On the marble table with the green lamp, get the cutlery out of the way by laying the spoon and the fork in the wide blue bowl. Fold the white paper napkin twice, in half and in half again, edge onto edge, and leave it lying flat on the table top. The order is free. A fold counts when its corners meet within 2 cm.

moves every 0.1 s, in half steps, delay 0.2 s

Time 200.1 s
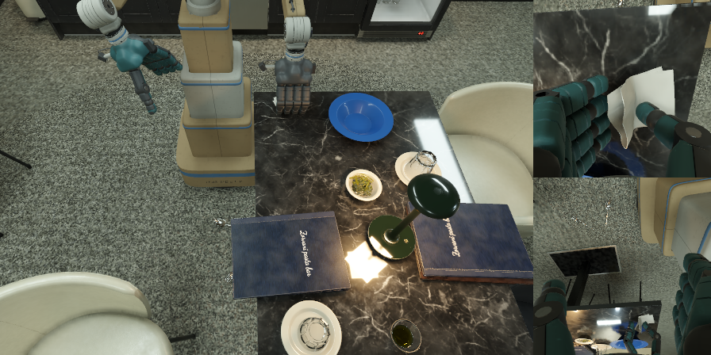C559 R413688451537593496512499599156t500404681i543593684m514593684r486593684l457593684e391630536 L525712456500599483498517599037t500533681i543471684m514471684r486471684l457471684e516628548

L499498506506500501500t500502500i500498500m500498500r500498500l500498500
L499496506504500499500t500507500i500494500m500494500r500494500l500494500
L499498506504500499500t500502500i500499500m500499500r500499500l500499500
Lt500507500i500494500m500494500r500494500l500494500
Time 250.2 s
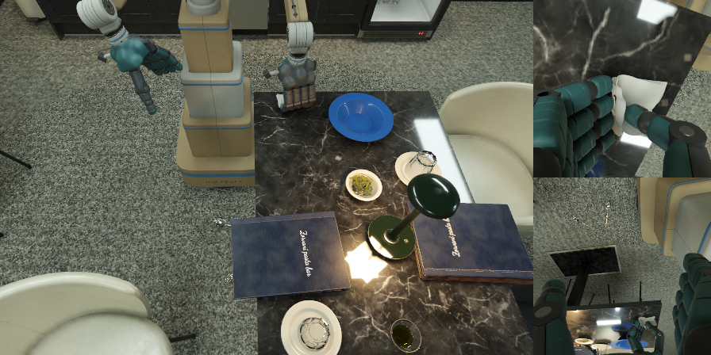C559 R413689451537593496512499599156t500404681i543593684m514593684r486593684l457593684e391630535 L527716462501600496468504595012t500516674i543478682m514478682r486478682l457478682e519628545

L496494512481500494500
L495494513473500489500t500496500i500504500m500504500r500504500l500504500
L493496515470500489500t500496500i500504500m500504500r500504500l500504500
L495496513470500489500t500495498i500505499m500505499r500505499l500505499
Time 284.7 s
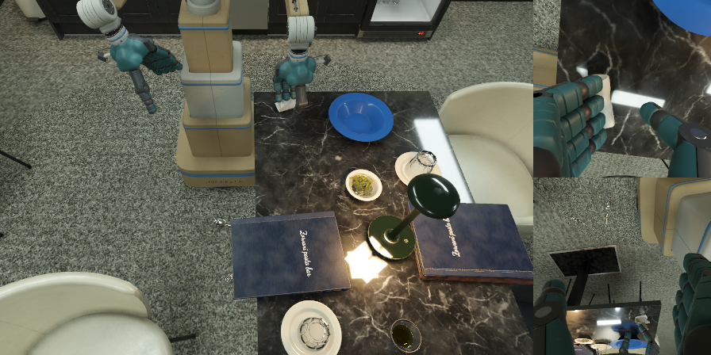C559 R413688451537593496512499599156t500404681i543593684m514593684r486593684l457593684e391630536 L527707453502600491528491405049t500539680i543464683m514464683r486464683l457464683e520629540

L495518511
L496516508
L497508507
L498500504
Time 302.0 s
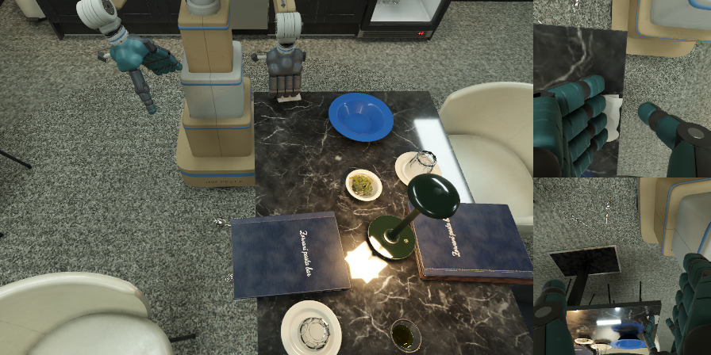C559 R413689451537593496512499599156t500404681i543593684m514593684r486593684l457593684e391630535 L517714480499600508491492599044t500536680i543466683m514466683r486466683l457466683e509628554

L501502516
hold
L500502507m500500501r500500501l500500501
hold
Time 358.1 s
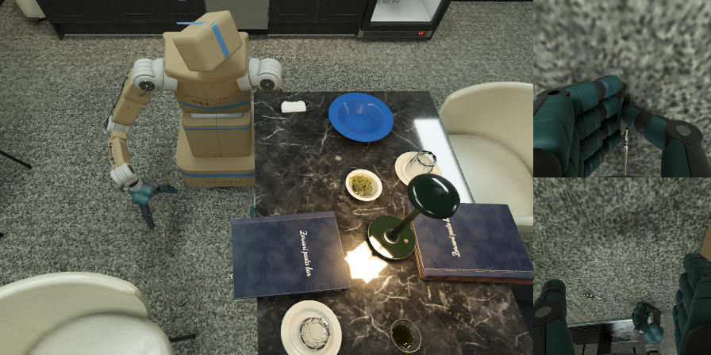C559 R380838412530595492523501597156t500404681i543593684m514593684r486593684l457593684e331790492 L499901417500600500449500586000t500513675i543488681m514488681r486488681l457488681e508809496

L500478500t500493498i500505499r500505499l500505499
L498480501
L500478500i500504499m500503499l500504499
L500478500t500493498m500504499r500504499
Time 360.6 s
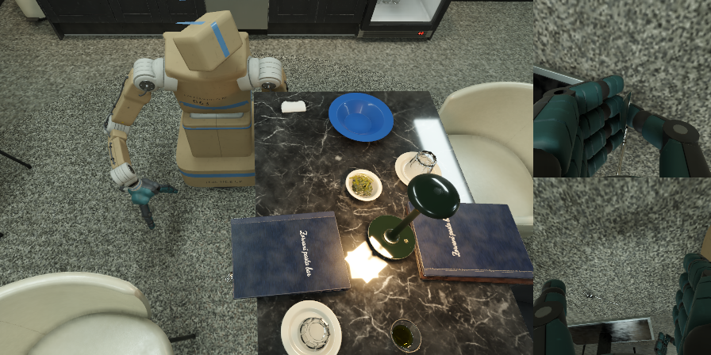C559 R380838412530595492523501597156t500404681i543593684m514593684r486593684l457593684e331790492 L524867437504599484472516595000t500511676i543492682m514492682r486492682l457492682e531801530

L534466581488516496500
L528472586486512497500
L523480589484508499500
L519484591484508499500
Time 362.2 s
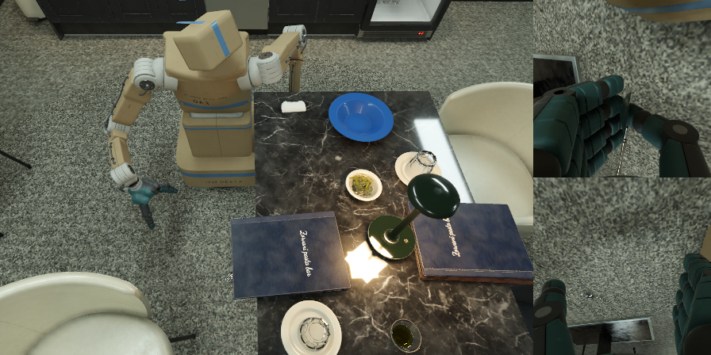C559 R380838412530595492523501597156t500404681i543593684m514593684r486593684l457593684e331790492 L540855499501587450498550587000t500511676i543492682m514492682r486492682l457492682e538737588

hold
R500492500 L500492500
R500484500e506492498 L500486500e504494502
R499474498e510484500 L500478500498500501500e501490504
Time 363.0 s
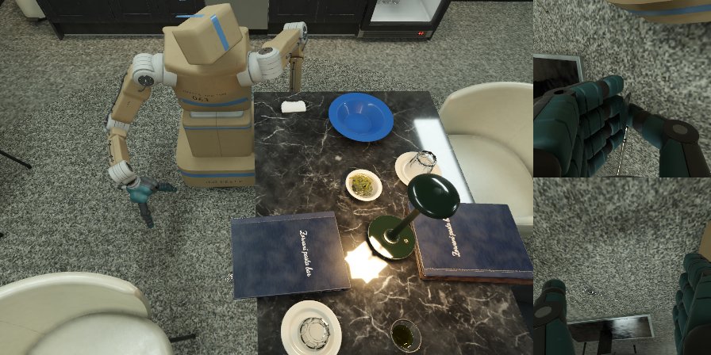C559 R380833411530595492523501597156t500404681i543593684m514593684r486593684l457593684e332787492 L540850498501586449498551586000t500511676i543492682m514492682r486492682l457492682e538734589

R500444500e512460499 L499446498499500498500e504464512
R501448502e512462499 L500450500e504466512
R501456502e513466501 L501456502e502470510
R498458501500500500500e513466501 L500458500e503474508
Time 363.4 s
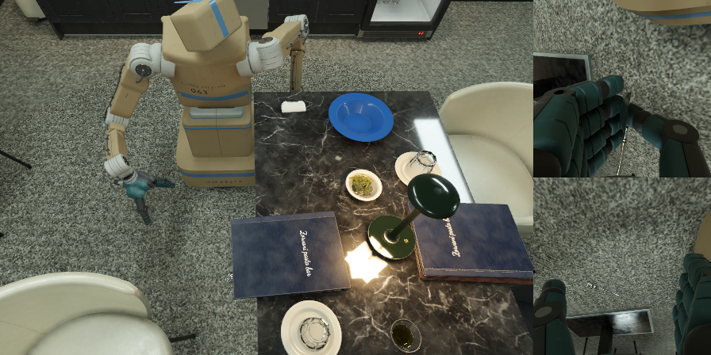C559 R380822411529595491523502597156t500404681i543593684m514593684r486593684l457593684e334779492 L540839498501586449498551586000t500511676i543492682m514492682r486492682l457492682e539727592

R500460500e513466501 L500460500e501476509
R500458500e513466501 L500460500e501474509
R500458500e513466501 L500460500e501474509
R500458500e513466501 L498460501e500476507
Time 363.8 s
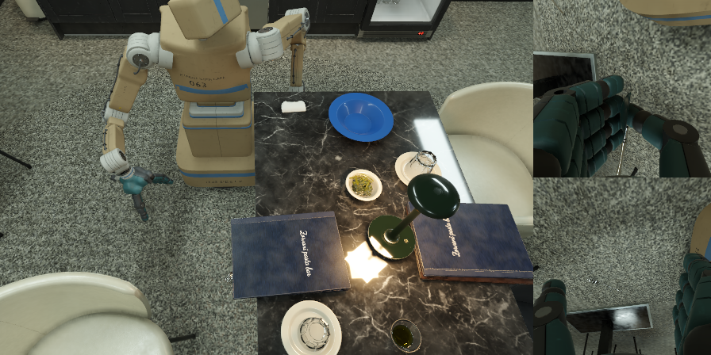C559 R380813411530595491523502597156t500404681i543593684m514593684r486593684l457593684e336771493 L541831498501586449498551586000t500511676i543492682m514492682r486492682l457492682e539720594

R500460500e513466501 L498460501e500476507
R498460501e513466501 L500460500e500474507
R498460501e511464502 L501460502e500474507
R501458502e513464501 L499460503e500474507
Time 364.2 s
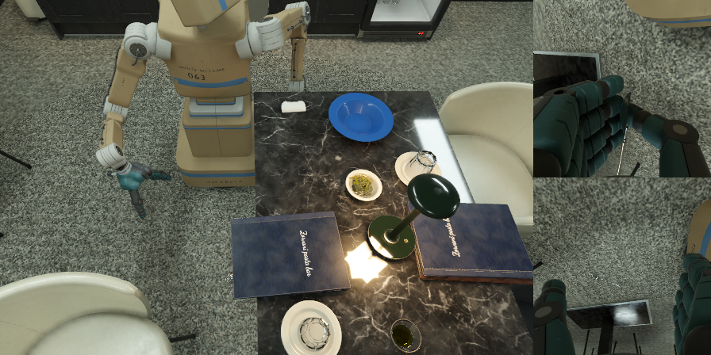C559 R380805411530595491523502597156t500404681i543593684m514593684r486593684l457593684e338764493 L540822498501586449498551586000t500511676i543492682m514492682r486492682l457492682e539714596

R501458502e513464501 L498460501e500474507
R498460501e511464502 L500460500e502474506
R498460501e511462502 L501460502e502472506
R501458502e511462502 L499460503e500472507
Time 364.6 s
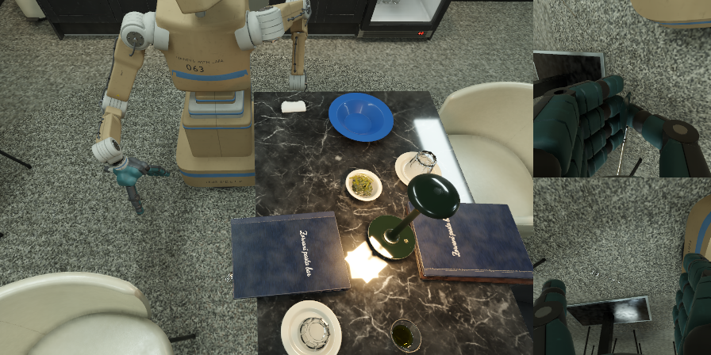C559 R380796411529595491523502597156t500404681i543593684m514593684r486593684l457593684e340756494 L540814498501586449498551586000t500511676i543492682m514492682r486492682l457492682e539708598

R501458502e510462500 L498458501e499472506
R498460501e510462500 L500458500e501474504
R498460501e510462500 L500460500500500500500e501474504
R501460502e511462502 L501462502e501474504
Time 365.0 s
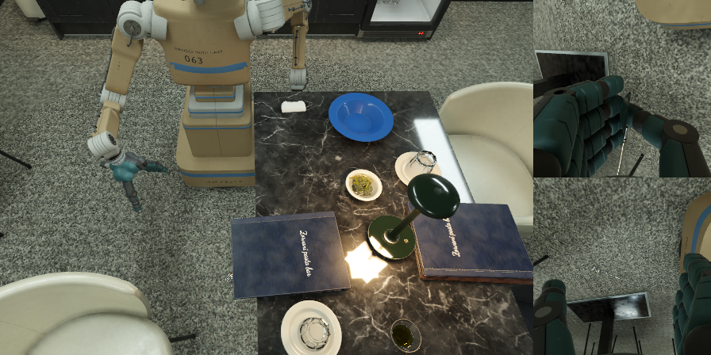C559 R380788411530595491523502597156t500404681i543593684m514593684r486593684l457593684e342748494 L540805498501586449498551586000t500511676i543492682m514492682r486492682l457492682e539702600

R501458502e510460500 L499458503e501472504
R498456501e509460499 L498456501e501470504
R498460501e509460499 L498458501e499472506
R500460500e510462500 L501460502e499472503
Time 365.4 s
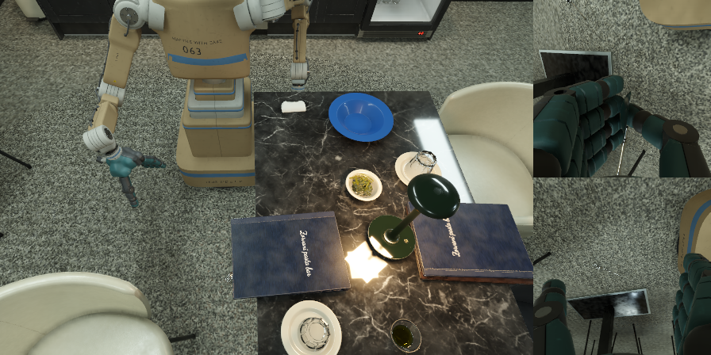C559 R380779411530595491523502597156t500404681i543593684m514593684r486593684l457593684e344739495 L541797498501586449498551586000t500511676i543492682m514492682r486492682l457492682e539695601

R501460502e510460500 L501460502e499472503
R499458503e507458500 L499458503e499470503
R499458503e507458500 L498456501e499470503
R498456501e506458498 L498456501e501468504
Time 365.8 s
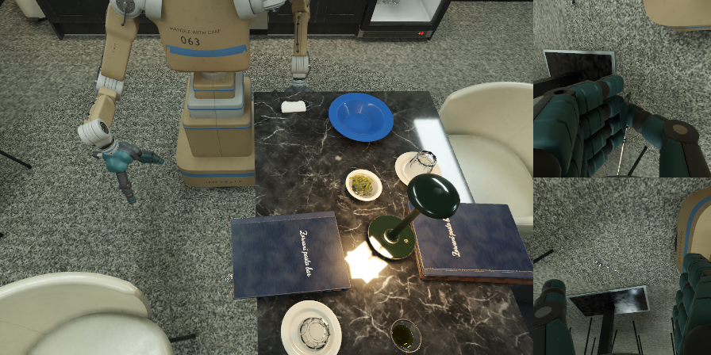C559 R380771411529595491523502597156t500404681i543593684m514593684r486593684l457593684e346731495 L541789498501586449498551586000t500511676i543492682m514492682r486492682l457492682e539689602

R498460501e507460500 L499460503e499472503
R499462503e509460499 L499462503e499472503
R501462502502500499500e509460499 L499460503e499472503
R501464502e509460499 L499464503e497474502
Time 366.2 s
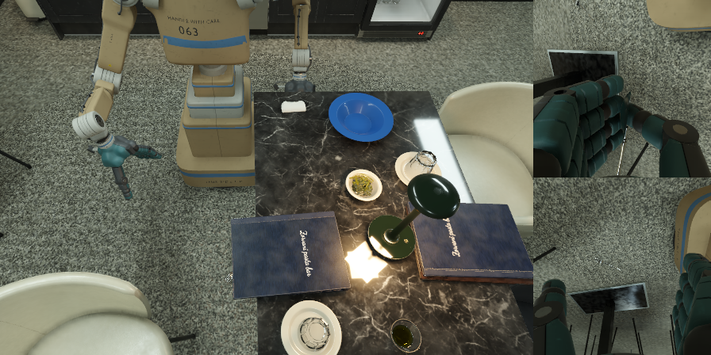C559 R380763412529595491523502597156t500404681i543593684m514593684r486593684l457593684e347722495 L541780498501586449498551586000t500511676i543492682m514492682r486492682l457492682e539682603

R498470501e511464502 L500470500502500499500e493480500
R499480503e509474503 L500478500e494486499
R499486503e506486501 L499486503e499492498
R499494503
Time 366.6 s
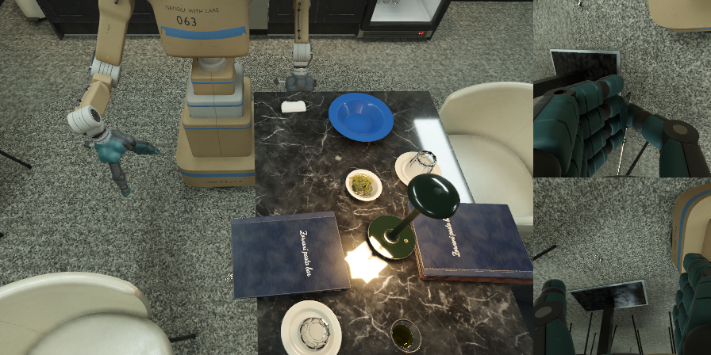C559 R380756412530595492523501597156t500404681i543593684m514593684r486593684l457593684e348714496 L541773498501587450498550587000t500511676i543492682m514492682r486492682l457492682e538676604

hold
hold
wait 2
R500490500e503494498 L500490500e503496498
R500480500e503484498 L500482500e503488501
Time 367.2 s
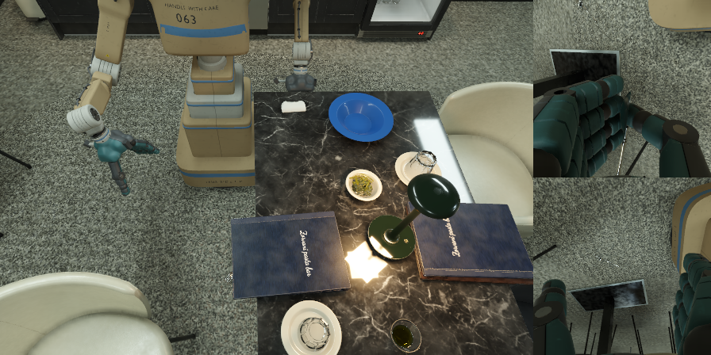C559 R380756412530595492523501597156t500404681i543593684m514593684r486593684l457593684e349712496 L541773499501587450498550587000t500511676i543492682m514492682r486492682l457492682e537675604

R500470500e503474498 L500474500e500480500
R498464501e504466499 L498466501e498474501
R498458501e504460499 L498458501e501468502
R501452502e504458499 L500452500e505462504
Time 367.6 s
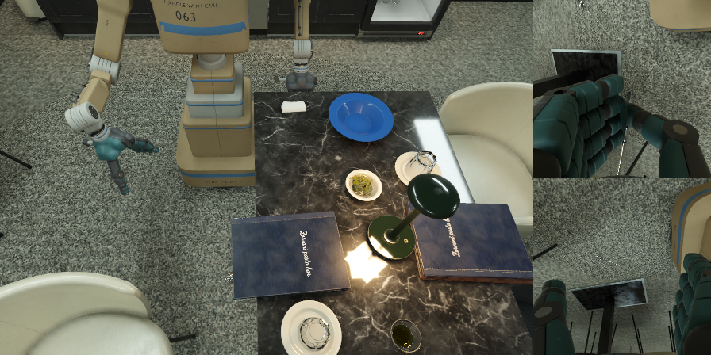C559 R380752412530595492523501597156t500404681i543593684m514593684r486593684l457593684e349709496 L541769498501587450498550587000t500511676i543492682m514492682r486492682l457492682e537672604

R501446502e503456498 L501448502e509458503
R500448500e503456498 L499450503e507458503
R498454501e504458499 L498454501e501464502
R498458501e504460499 L500458500e498466501
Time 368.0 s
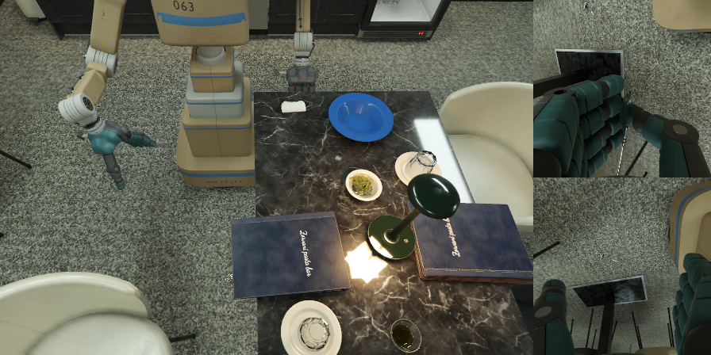C559 R380743412530595492523501597156t500404681i543593684m514593684r486593684l457593684e349700496 L541760498501587450498550587000t500511676i543492682m514492682r486492682l457492682e538664605

R498458501e504460499 L500456500e501466502
R498458501e504460499 L498458501e498466501
R499460503e506460501 L498460501e497468502
R499458503e506460501 L499458503t500488494m500504499r500505498e500464500
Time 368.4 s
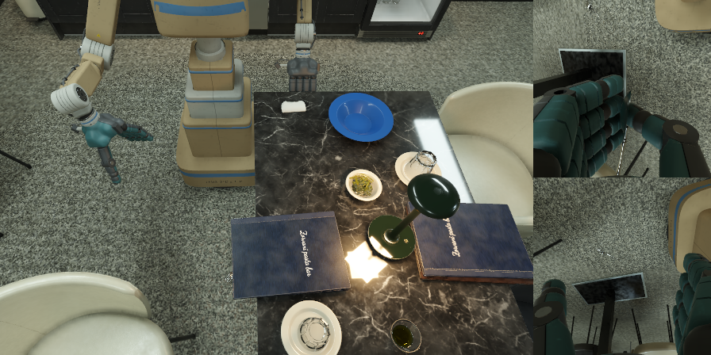C559 R380733411530595492523501597156t500404681i543593684m514593684r486593684l457593684e350691496 L541750498501587450498550587000t500511676i543492682m514492682r486492682l457492682e539656606

R498458501e504460499 L500458500e500464500
R498458501e504460499 L500460500e500466500
R501460502e504460499 L498460501e498466501
R501460502e504460499 L499458503e498464501
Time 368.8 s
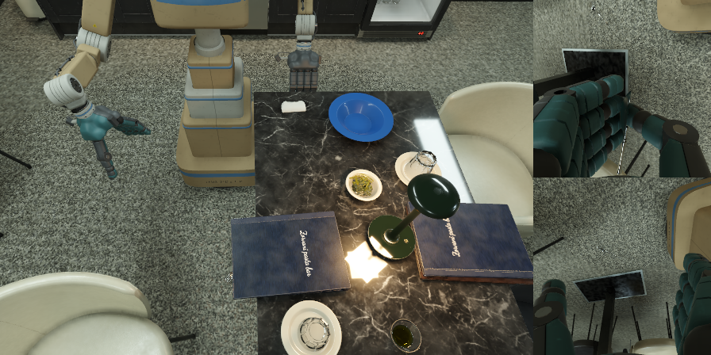C559 R380725412530595492523501597156t500404681i543593684m514593684r486593684l457593684e350682496 L541742498501587450498550587000t500511676i543492682m514491682r486491682l457492682e538648606

R498456501e504458499 L499456503e501462502
R498456501e502458499 L498456501e500462500
R499458503e504460499 L498458501e500464500
R499458503e504460499 L500458500e500464500
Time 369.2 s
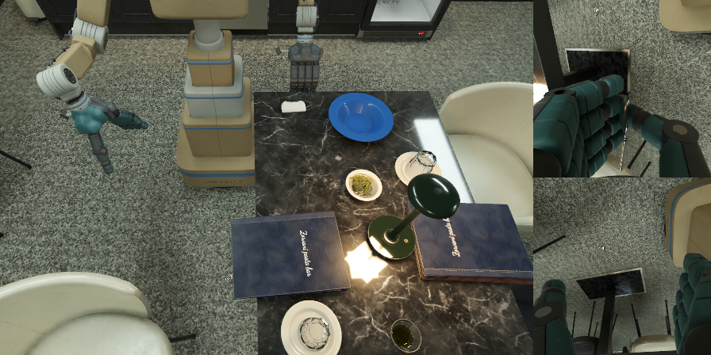C559 R380716412530595492523501597156t500404681i543593684m514593684r486593684l457593684e351673496 L541733499501587450498550587000t500510676i543492682m514491683r486491683l457492682e538640606

R499458503e504460499 L501460502e500464500
R500458500e503460498 L499458503e500462500
R500458500e503460498 L498458501e500462500
R499458503e502460499 L498458501e500462500
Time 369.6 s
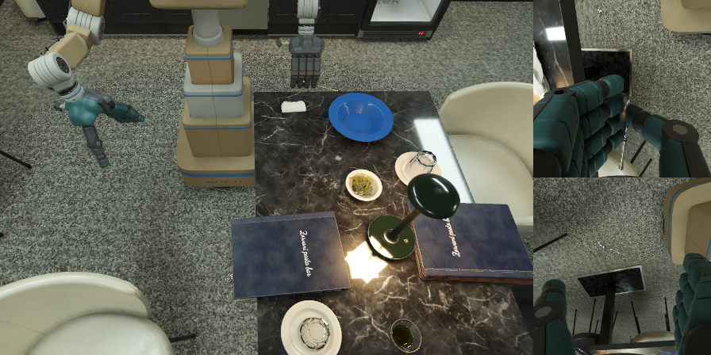C559 R380708412530595492523501597156t500404681i543593684m514593684r486593684l457593684e351665496 L541725498501587450498550587000t500510676i543492682m514491683r486491683l457492682e538632607

R499460503e503460501 L498460501e500464500
R499458503e504460499 L499458503e500462500
R499456503e503458498 L499456503e502460499
R498458501e503460498 L498458501e502462499
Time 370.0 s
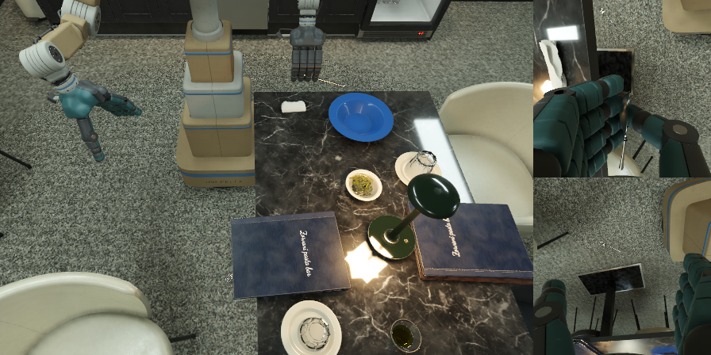C559 R380699412530595492523501597156t500404681i543593684m514593684r486593684l457593684e351656496 L541716498501587450498550587000t500510676i543492682m514491683r486491683l457492682e538624607

R498462501e503462498 L498462501e499466498
R499462503e504462499 L500464500e499466498
R501466502e506462501 L501466502e493468497
R501474502e506468501 L499474503e492474498
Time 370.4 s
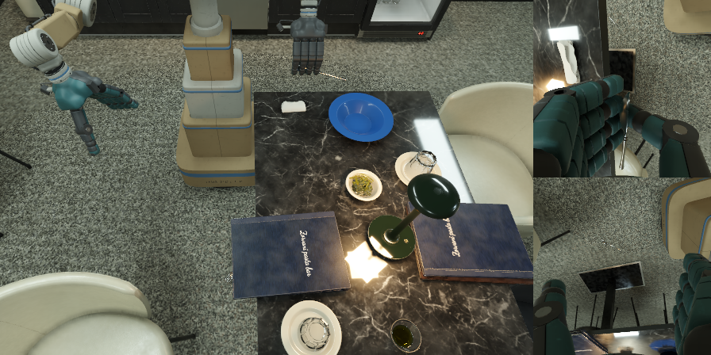C559 R380691412530595492523501597156t500404681i543593684m514593684r486593684l457593684e351647496 L540708499501587450498550587000t500510676i543492682m514491683r486491683l457492682e538615607

R499484503e504480499 L499484503e494486499
hold
hold
R498496501 L500494500
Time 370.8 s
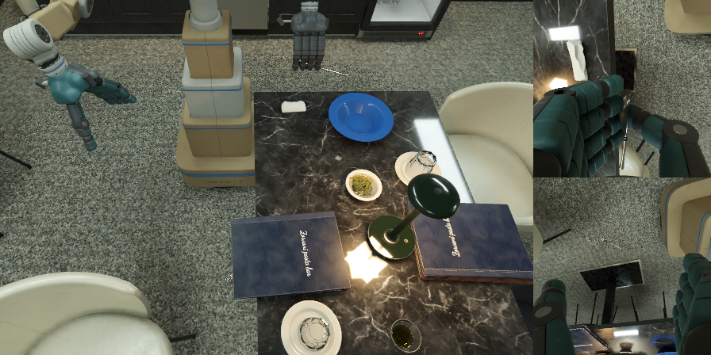C559 R380686412530595492523501597156t500404681i543593684m514593684r486593684l457593684e352641497 L541703499501587450498550587000t500510676i543492682m514491683r486491682l457492682e536610607

L503488498502498499500
L510480493
L520470484504498495500
L527462476506496491500
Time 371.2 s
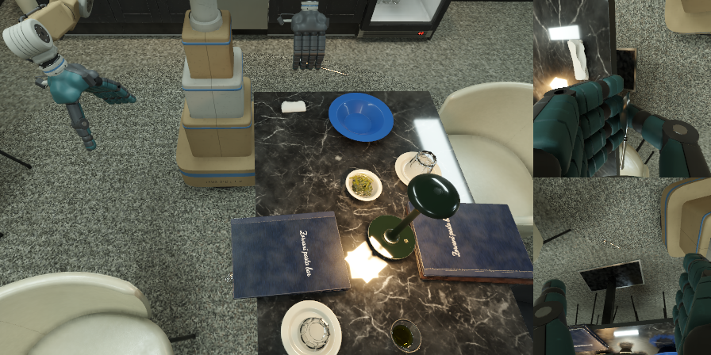C559 R380686412530595492523501597156t500404681i543593684m514593684r486593684l457593684e352641497 L541702498502587451498549587000t500510676i543492682m514491683r486492682l457492682e537610606

L536456468508494490500
L544454458509494489500
L548464447512498489500
L550474439518502490500
